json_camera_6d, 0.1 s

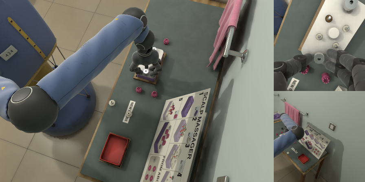R 43 -93 1145, 6 37 93, 99 -11 -2, 28, tips 0 -26 177, 15 24 178, -15 24 178. Camera 1114, -5 -37 -93
{"arm": {"position": [0.043, -0.093, 1.145], "rotation": [-0.097, -0.924, 0.370, 0.994, -0.112, -0.018], "gripper": 0.028, "thumb": [0.000, -0.026, 0.177], "index": [0.015, 0.024, 0.178], "middle": [-0.015, 0.024, 0.178]}}

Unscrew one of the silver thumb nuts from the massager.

{"arm": {"position": [0.043, -0.093, 1.145], "rotation": [-0.099, -0.924, 0.369, 0.993, -0.113, -0.018], "gripper": 0.028, "thumb": [0.000, -0.027, 0.177], "index": [0.015, 0.024, 0.178], "middle": [-0.015, 0.024, 0.178]}}
